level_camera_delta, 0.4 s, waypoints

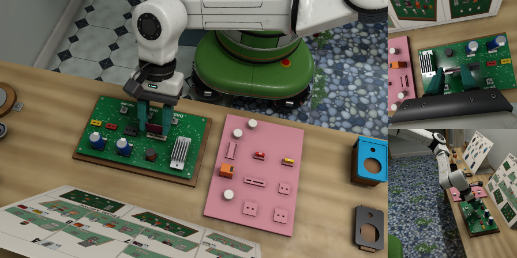R -86 647 349, -10 90 -43, -97 0 24, 39. Camera 1499, -1 89 46, 100 1 0

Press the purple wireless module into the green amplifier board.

R500503498500500501461
